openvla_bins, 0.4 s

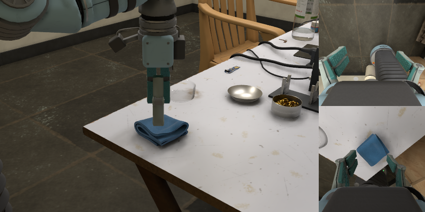R -2 2 738, 1 89 45, 0 45 -89, 80. L -355 -428 1133, -1 89 45, 74 31 -59, 120. Camera 395, 0 -89 -45

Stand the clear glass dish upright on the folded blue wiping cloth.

126 123 126 128 119 122 170 128 128 128 128 128 128 255
